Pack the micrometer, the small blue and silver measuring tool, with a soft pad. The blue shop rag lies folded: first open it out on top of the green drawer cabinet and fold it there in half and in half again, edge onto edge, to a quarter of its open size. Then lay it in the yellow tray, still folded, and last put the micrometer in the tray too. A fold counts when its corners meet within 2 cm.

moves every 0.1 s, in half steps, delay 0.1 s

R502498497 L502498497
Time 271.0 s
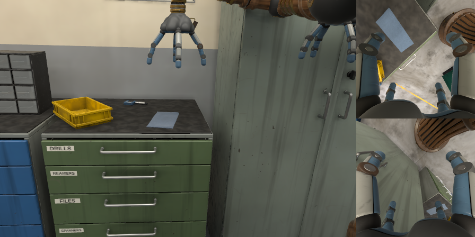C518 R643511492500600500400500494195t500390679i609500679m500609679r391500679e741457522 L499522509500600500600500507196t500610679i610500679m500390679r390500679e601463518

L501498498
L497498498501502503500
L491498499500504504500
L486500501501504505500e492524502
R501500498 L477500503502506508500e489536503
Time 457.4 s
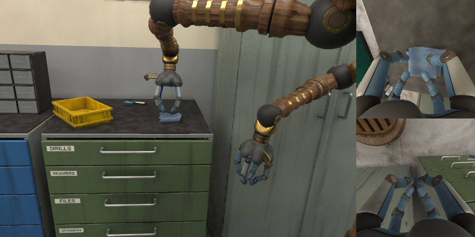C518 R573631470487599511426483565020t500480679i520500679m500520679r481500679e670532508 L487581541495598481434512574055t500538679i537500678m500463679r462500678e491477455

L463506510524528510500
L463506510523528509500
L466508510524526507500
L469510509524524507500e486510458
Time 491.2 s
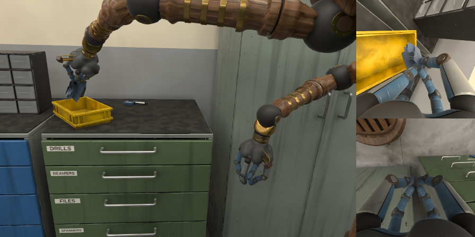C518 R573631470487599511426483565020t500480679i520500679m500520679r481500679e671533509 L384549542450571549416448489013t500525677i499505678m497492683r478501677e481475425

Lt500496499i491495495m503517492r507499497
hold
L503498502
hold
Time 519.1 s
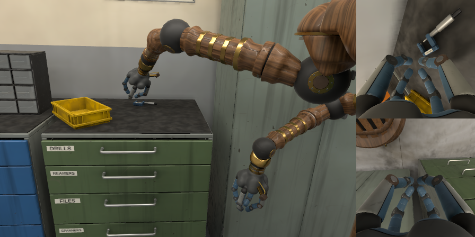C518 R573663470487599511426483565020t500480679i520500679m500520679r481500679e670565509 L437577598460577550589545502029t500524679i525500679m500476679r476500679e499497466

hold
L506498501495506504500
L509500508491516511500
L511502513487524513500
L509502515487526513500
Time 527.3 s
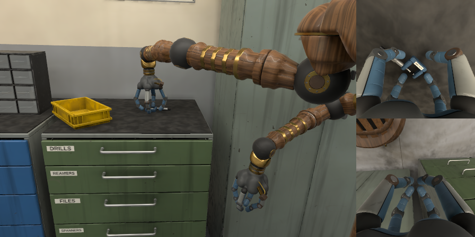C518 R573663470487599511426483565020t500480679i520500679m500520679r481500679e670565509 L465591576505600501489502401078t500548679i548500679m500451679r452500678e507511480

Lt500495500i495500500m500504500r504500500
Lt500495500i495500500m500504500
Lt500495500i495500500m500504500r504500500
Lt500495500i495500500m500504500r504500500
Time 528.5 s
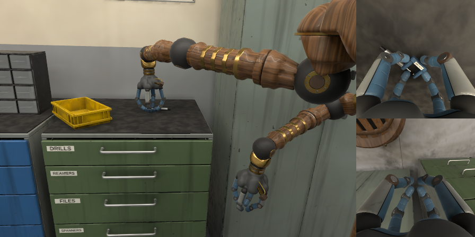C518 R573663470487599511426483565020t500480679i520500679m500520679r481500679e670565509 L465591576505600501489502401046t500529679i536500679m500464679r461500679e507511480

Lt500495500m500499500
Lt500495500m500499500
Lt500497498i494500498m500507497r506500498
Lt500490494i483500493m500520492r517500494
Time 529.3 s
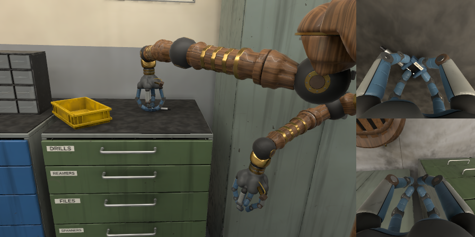C518 R573663470487599511426483565020t500480679i520500679m500520679r481500679e670565509 L465590576505600502489502401036t500524677i534500678m500469677r464500678e507511480

Li473500486
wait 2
L503486495
L503472495
L501456491r527501487
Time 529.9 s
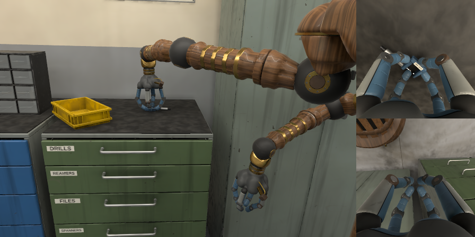C518 R573663470487599511426483565020t500480679i520500679m500520679r481500679e670565509 L465589576505600502489502401035t500523677i534499678m500469678r464499678e507510480

L497442486
L491436480
L491438480
L497462486
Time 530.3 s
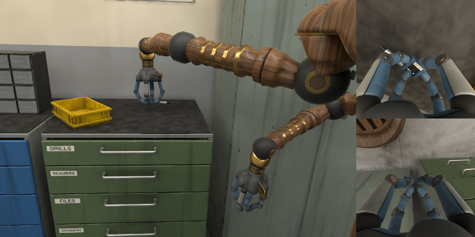C518 R573663470487599511426483565020t500480679i520500679m500520679r481500679e670565509 L463577574505600502489502401035t500523677i534499678m500469678r464499678e506504477

L501486494
hold
hold
L481484481503486499500e499494495
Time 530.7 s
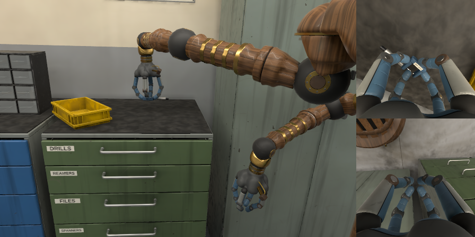C518 R573663470487599511426483565020t500480679i520500679m500520679r481500679e670565509 L463575573505600501489502401035t500523677i534499678m500469678r464499678e506504477

L462472467507470500500t500485492e483486473
L451466461509464501500e480488467
L455470463509462501500
L455468466509462501500
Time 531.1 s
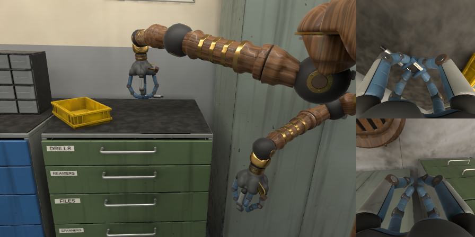C518 R573663469487599511426483565020t500480679i520500679m500520679r481500679e670565509 L454570567504600507511506401035t500523677i534499678m500469678r464499678e500498468

L455474466509464501500
L455476466509466501500
L454478465509466501500
L455482463507464500500r527502486e492492479
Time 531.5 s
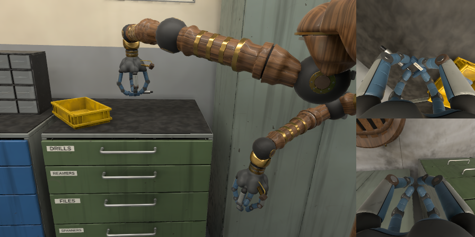C518 R573663470487599511426483565020t500480679i520500679m500520679r481500679e670565509 L443565561500599514538513408035t500523677i534499678m500469678r464499678e495496458

L453486462507464500500
L454490465508464502500
L454494465508464502500
L452496464509464501500
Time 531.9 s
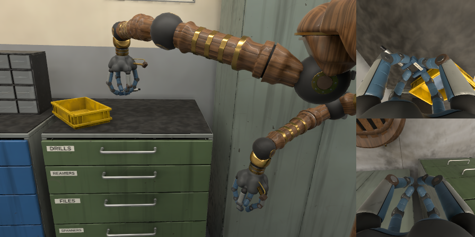C518 R573663470487599511426483565020t500480679i520500679m500520679r481500679e670565509 L431564553495598518562518424035t500523677i534499678m500469678r464500678e492493451

L452496464509464501500
L454494465508466502500
L455494466508466502500e496502488
L452494464508464502500e496502491
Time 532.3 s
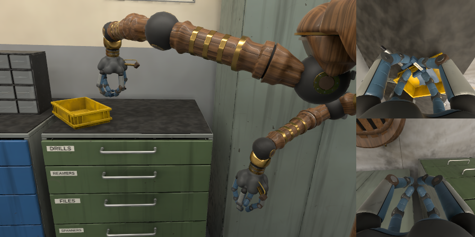C518 R573663470487599511426483565020t500480679i520500679m500520679r481500679e670565509 L420564546488597522581522445035t500523677i534499678m500469678r464500678e490493445

L454494465508464502500e495508492
L454498465509464501500t500486493i473502486r528502486e496512495
L452498464509464501500
L452502464508464502500
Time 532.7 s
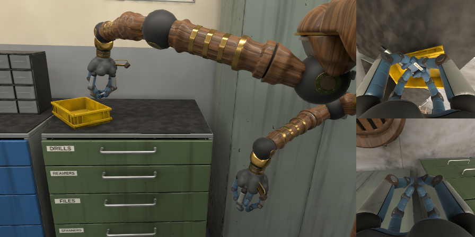C518 R573663470487599511426483565020t500480679i520500679m500520679r481500679e670565509 L408564539482596523593525471035t500523677i534500678m500469678r464500678e488493441

L450508463508464502500
L447514460508464502500
L449516461508468502500
L472508476505480503500
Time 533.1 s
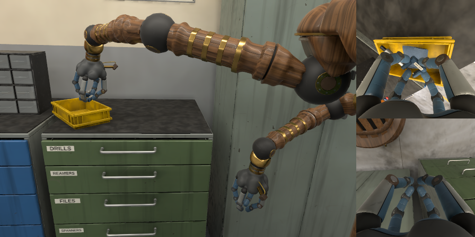C518 R573663470487599511426483565020t500480679i520500679m500520679r481500679e670565509 L395567531474594522596526499035t500524677i534500678m500469678r464500678e487497440

L495500490
hold
hold
hold
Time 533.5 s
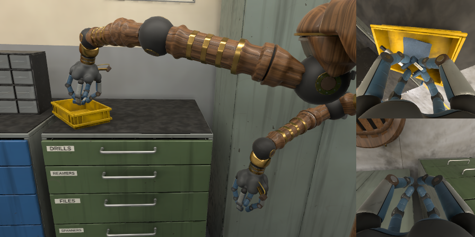C518 R573663470487599511426483565020t500480679i520500679m500520679r481500679e671565509 L392568529472594522596527505035t500524677i534500678m500469678r464500678e487497439

hold
L503520499499500497500
L503542499496500495500e507544546
L503552502496500495500e507548549
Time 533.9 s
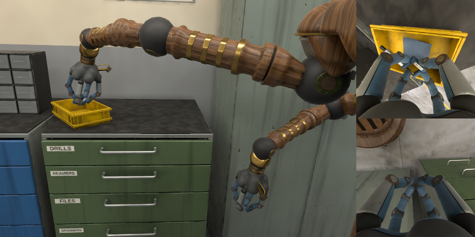C518 R573663469487599511426483565020t500480679i520500679m500520679r481500679e670565509 L392572529474594521597526505035t500524677i534500678m500469678r464500678e487501443

L503544502498500496500e506550548
L505532496498500496500e508544540
L505522496498500499500e508536537
L505516496498500499500e511534535
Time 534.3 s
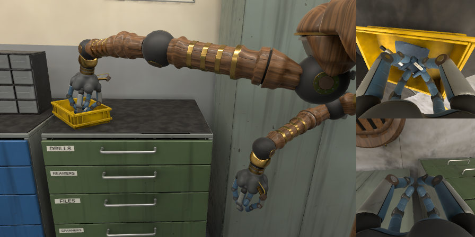C518 R573663470487599511426483565020t500480679i520500679m500520679r481500679e670565509 L392582530478596518597522504035t500524677i534500678m500469678r464500678e488508449

L507514497e509534536
L507508497e506524529
Re496496495 Le506518520
Lt500483491i473500486m500526486r527500487
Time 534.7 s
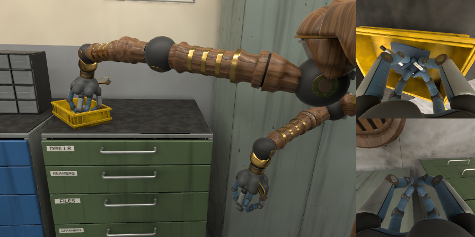C518 R573663470487599511426483565020t500480679i520500679m500520679r481500679e670566510 L392586530478596517598521504035t500524677i534500678m500469678r464500678e489510451

hold
hold
hold
hold
L506494494
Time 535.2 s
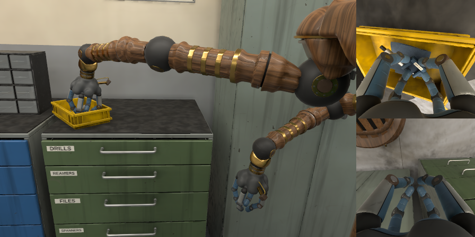C518 R573663470487599511426483565020t500480679i520500679m500520679r481500679e670565510 L392585530478596517598521504035t500523677i534500678m500469678r464499678e489510451

hold
hold
hold
L505498499t500485492i476500488m500524488r524501489
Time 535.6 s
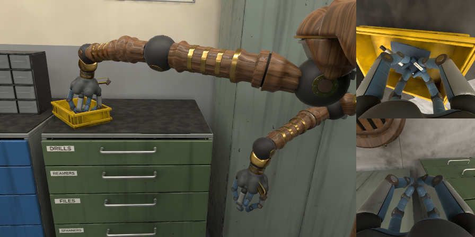C518 R573663470487599511426483565020t500480679i520500679m500520679r481500679e670565510 L392585530478596518598522504035t500523677i534500678m500469678r464499678e489510450

L503500499t500489494i481500491m500518491r519501492
L503498499t500492496i485500493m500514493r515501494
Lt500494497i488500495m500512495r512501496
L507496497500500500500t500495498i490500496m500510496r510501497
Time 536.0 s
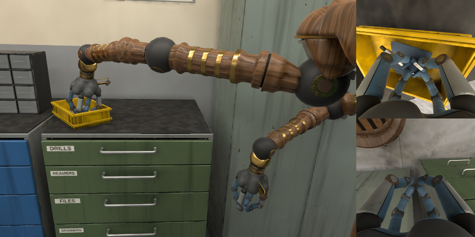C518 R573663470487599511426483565020t500480679i520500679m500520679r481500679e670565510 L392586530478596518598521504036t500524677i534500678m500469678r463499678e489511452

Lt500496499i491500497m500508497r508501497
Lt500496499i492500497m500507497r507501497
Li492500497m500506497
L506498494t500497499i493500497m500506498r507500498
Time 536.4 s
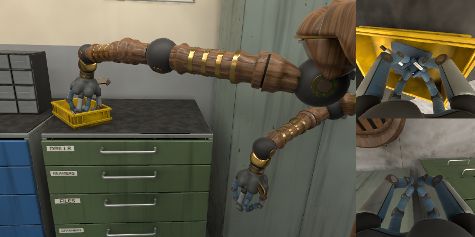C518 R573663470487599511426483565020t500480679i520500679m500520679r481500679e670565510 L392586530478596517598521504036t500525678i535500679m500469678r463500678e490512453

Lt500501499i496500498m500502499r504500499
Lt500510500i502500499m500495500r499501500
Lt500516501i506500500m499490501r496501501
Lt500515501i506500500r495501501
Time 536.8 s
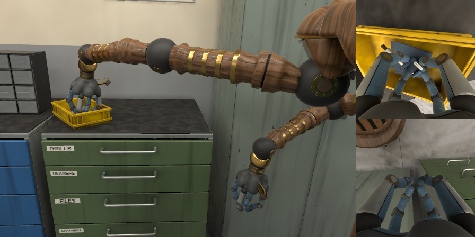C518 R573663470487599511426483565020t500480679i520500679m500520679r481500679e670565510 L392586530478596517598521504044t500530678i536500678m501467678r463500678e489512453

Lr494500501
Li502500500m500497500r495500501
Lr496500501
hold
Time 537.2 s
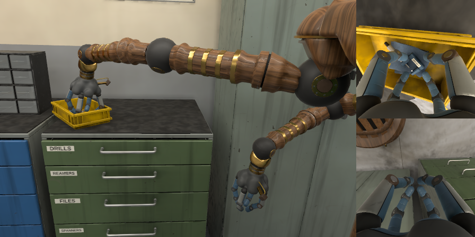C518 R573663470487599511426483565020t500480679i520500679m500520679r481500679e670565510 L392586530478596517598521504064t500542679i542500679m500459679r458500679e489512453

hold
L507496497r499501500
L507494497
L507492497
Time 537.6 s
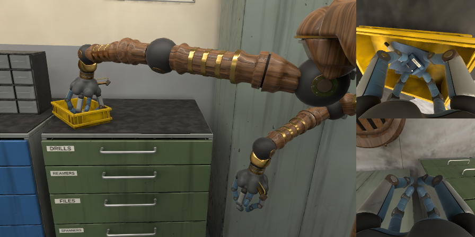C518 R573663470487599511426483565020t500480679i520500679m500520679r481500679e670565510 L392586530478596517598521504064t500542679i542500679m500458679r456500679e490512453

L505490496
L506488494r501500499
L508474495502500501500r502500499
L506458494502500504500
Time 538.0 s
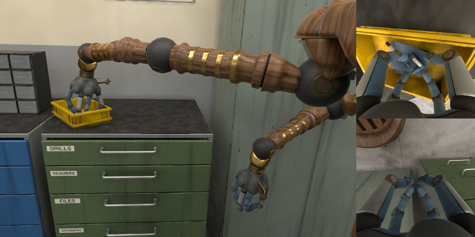C518 R573663470487599511426483565020t500480679i520500679m500520679r481500679e670565510 L392584530478596518598521504064t500542679i542500679m500458679r457501679e490511453

L508442491505500508500
L508434486506500509500
L507418481511500513500e493432439
L510416480511500516500
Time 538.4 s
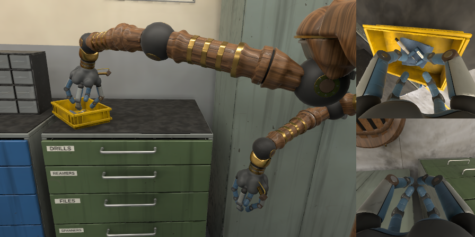C518 R573663469487599511426483565020t500480679i520500679m500520679r481500679e670566510 L392569529471593522596529505064t500542679i542500679m500458679r458501678e487496438

L509444485
hold
L500500500
hold
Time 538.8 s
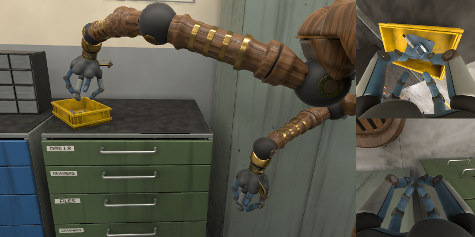C518 R573663470487599511426483565020t500480679i520500679m500520679r480500679e670566510 L393562527467591525594532506065t500542679i542500679m500458679r458501678e487490433

L502496497502500501500
hold
Re496494495 L520484491504504498500e496490488
L552470485507510493500e495470455
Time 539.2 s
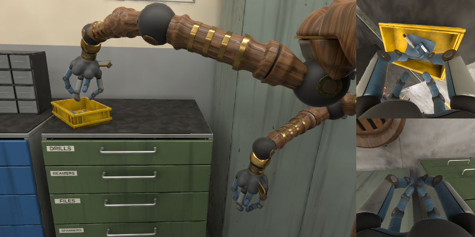C518 R573663470487599511426483565020t500480679i520500679m500520679r481500679e670565509 L394561527468591526595532506065t500542679i542500679m500458679r458501678e487488430

L570458477512514488500e496466434
L575456478513516487500
L575456478511516486500
L575456480511516486500
